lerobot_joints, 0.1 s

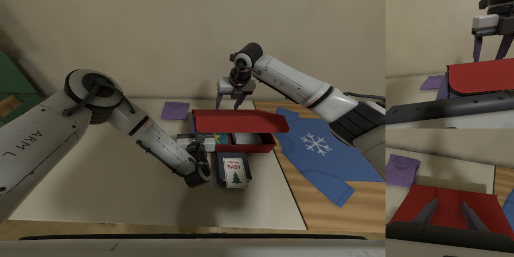R joints 76 27 -69 79 -119 89 48, 619 -161 152, 30 -1 -95, -2 -100 0, 76. L joints 90 -6 -134 104 10 -104 138, 538 -9 157, 99 1 -12, 1 -100 3, 2. Torso joints 346. Base. Head 0 50. Camera 147 0 551, 64 0 -77, 0 -100 0
{"right_j1.pos": 75.6, "right_j2.pos": 27.0, "right_j3.pos": -69.2, "right_j4.pos": 78.6, "right_j5.pos": -119.0, "right_j6.pos": 89.1, "right_j7.pos": 47.7, "right_grip.pos": 60, "left_j1.pos": 89.8, "left_j2.pos": -6.0, "left_j3.pos": -134.0, "left_j4.pos": 103.7, "left_j5.pos": 9.9, "left_j6.pos": -103.5, "left_j7.pos": 138.4, "left_grip.pos": 2, "t1.pos": 345.9, "forward.pos": 0.0, "left.pos": 0.0, "turn_left.pos": 0.0, "pan.pos": -0.1, "tilt.pos": 49.9}

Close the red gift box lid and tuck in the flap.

{"right_j1.pos": 74.9, "right_j2.pos": 27.8, "right_j3.pos": -69.3, "right_j4.pos": 79.6, "right_j5.pos": -119.0, "right_j6.pos": 88.7, "right_j7.pos": 47.6, "right_grip.pos": 60, "left_j1.pos": 89.8, "left_j2.pos": -5.9, "left_j3.pos": -133.7, "left_j4.pos": 103.6, "left_j5.pos": 10.4, "left_j6.pos": -103.2, "left_j7.pos": 138.2, "left_grip.pos": 0, "t1.pos": 345.7, "forward.pos": -0.2, "left.pos": 0.0, "turn_left.pos": 0.0, "pan.pos": -0.1, "tilt.pos": 49.8}
